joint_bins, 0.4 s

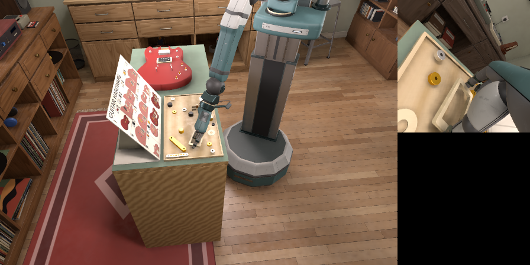R joints 14 72 83 -15 -28, 681 -162 891, 4 -31 -95, 99 14 0, 60, tips 15 -5 124, 15 97 126, 6 44 68. Torso joints 844. Base. Camera 1381 177 1728, -63 -30 -72, -41 91 -2

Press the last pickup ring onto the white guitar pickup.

145 105 166 112 128 121 128 128 128 128 128 128 128 128 128 128 128 128 128
